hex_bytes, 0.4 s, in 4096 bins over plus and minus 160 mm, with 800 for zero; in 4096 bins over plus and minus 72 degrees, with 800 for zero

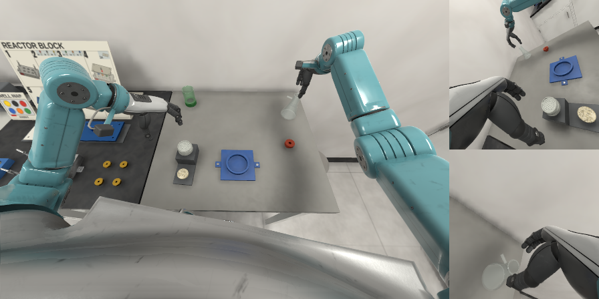R 306 393 523, 0 100 0, 21 0 98, 65, tips 15 7 125, 21 87 125, 4 87 125. L -185 364 292, 0 100 0, -78 0 -63, 84, tips 15 2 124, 21 -97 125, 4 -96 125. Base. Head 11 59. Camera 538, 0 86 51, 100 0 0

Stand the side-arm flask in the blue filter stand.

8027D894F8008008008D5801895800801754800800768800800800800800800800203800800800800800800800800800800800800800800
